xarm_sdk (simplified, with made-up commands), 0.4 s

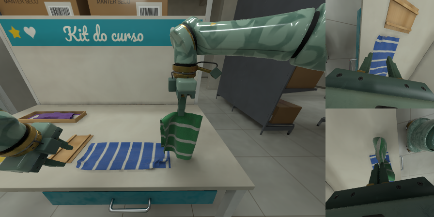R 581 -62 1045, 7 0 -100, -100 -1 -7, 3. L 497 317 930, 47 0 -88, 88 0 47, 40. Base. Head 0 26. Camera 246 0 1220, 90 0 -44, 0 -100 0
right.set_servo_cartesian([580.8, -62.3, 1044.9, -176.2, -0.2, -89.7])
right.set_gripper_position(26)
left.set_servo_cartesian([497.3, 317.4, 929.8, 152.0, 0.0, 89.7])
left.set_gripper_position(308)
base.move(0.0, 0.0, 0.0)
head.move(0.0, 25.9)

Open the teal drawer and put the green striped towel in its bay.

right.set_servo_cartesian([580.5, -62.3, 1045.2, -176.2, -0.2, -89.8])
right.set_gripper_position(0)
left.set_servo_cartesian([497.0, 317.4, 930.0, 151.9, 0.0, 89.7])
base.move(-100.6, 44.1, -0.2)
head.move(0.0, 26.0)
